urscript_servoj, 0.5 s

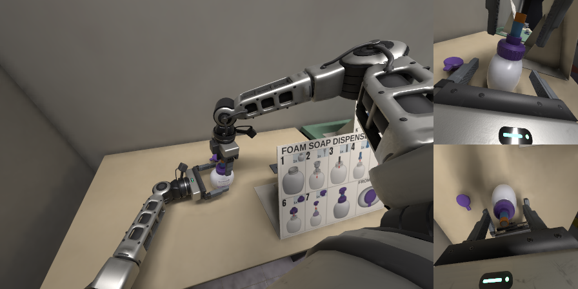R joints 106 45 -122 108 -85 67 152, 421 -203 127, -1 0 -100, -100 6 1, 71. L joints 25 -8 -33 56 96 -59 83, 426 -187 58, -2 -100 -9, -100 2 -1, 110. Torso joints 484. Base. Head -25 41. Camera 116 -35 525, 68 -32 -66, -42 -91 0
servoj([1.8465, 0.7804, -2.1358, 1.8778, -1.4793, 1.1670, 2.6568]) # right
rq_move(90) # right
servoj([0.4416, -0.1472, -0.5742, 0.9751, 1.6718, -1.0230, 1.4519]) # left
rq_move(0) # left
set_torso([0.484])
set_base([0.000, 0.000, 0.0000])
set_head([-0.4329, 0.7180])

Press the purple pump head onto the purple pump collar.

servoj([1.9285, 0.7880, -2.0591, 1.7991, -1.3735, 1.3078, 2.4260]) # right
servoj([0.3540, 0.0931, -0.5699, 1.3591, 1.5615, -1.0027, 1.7553]) # left
set_base([0.000, 0.000, -0.0002])
